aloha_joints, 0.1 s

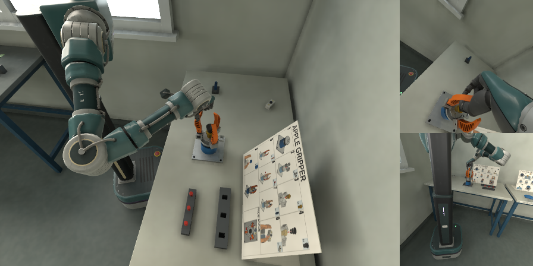R joints -11 67 8 121 93 -70 -44, 379 -264 1023, 0 -1 -100, 40 92 -1, 5, tips 16 31 125, 16 57 126, 7 45 63, -10 43 56, -22 42 51. Torso joints 814. Base. Camera 269 -827 1653, 12 60 -79, 98 -21 -1
[-0.192, 1.175, 0.133, 2.110, 1.616, -1.227, -0.762, 0.05, 0.016, 0.031, 0.125, 0.016, 0.057, 0.126, 0.007, 0.045, 0.063, -0.010, 0.043, 0.056, -0.022, 0.042, 0.051, 0.814, 0.000, 0.000, 0.000]

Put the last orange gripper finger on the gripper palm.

[-0.179, 1.179, 0.120, 2.105, 1.617, -1.232, -0.758, 0.00, 0.016, 0.040, 0.122, 0.018, 0.048, 0.122, 0.007, 0.045, 0.062, -0.010, 0.044, 0.055, -0.022, 0.042, 0.051, 0.814, 0.000, 0.000, 0.000]
